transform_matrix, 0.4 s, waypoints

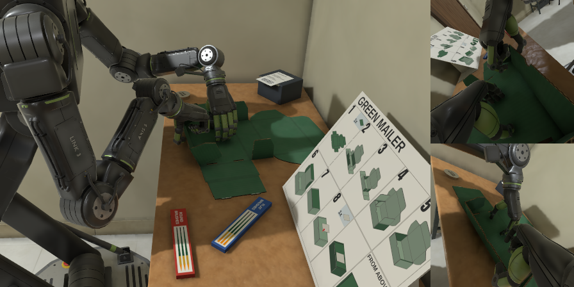R 363 -6 851, 11 6 -99, 87 47 12, 30, tips 15 16 107, 16 78 108, 6 43 74, -10 40 66, -22 39 60. L 451 73 817, 1 -1 -100, -5 100 -1, 60, tips 15 -10 124, 21 -85 126, 4 -85 125, -12 -85 122, -28 -87 109. Base. Camera 188 -946 1422, 21 83 -52, 97 -24 2
right matrix: -0.474 0.874 0.105 0.363 0.880 0.471 0.061 -0.006 0.004 0.122 -0.993 0.851; gripper: 0.030; thumb: 0.015 0.016 0.107; index: 0.016 0.078 0.108; middle: 0.006 0.043 0.074; ring: -0.010 0.040 0.066; little: -0.022 0.039 0.060
left matrix: -0.999 -0.047 0.009 0.451 -0.047 0.999 -0.008 0.073 -0.009 -0.008 -1.000 0.817; gripper: 0.060; thumb: 0.015 -0.010 0.124; index: 0.021 -0.085 0.126; middle: 0.004 -0.085 0.125; ring: -0.012 -0.085 0.122; little: -0.028 -0.087 0.109
base: 0.000 0.000 0.000

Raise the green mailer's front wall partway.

right matrix: -0.476 0.873 0.105 0.347 0.879 0.472 0.061 -0.006 0.004 0.121 -0.993 0.878; thumb: 0.015 0.015 0.107; middle: 0.006 0.043 0.075; ring: -0.010 0.040 0.067; little: -0.021 0.038 0.059
left matrix: -0.999 -0.050 0.000 0.448 -0.050 0.999 0.001 0.075 0.000 0.001 -1.000 0.808; thumb: 0.020 -0.010 0.124; index: 0.021 -0.084 0.125; middle: 0.004 -0.086 0.126; ring: -0.012 -0.085 0.121; little: -0.027 -0.087 0.109
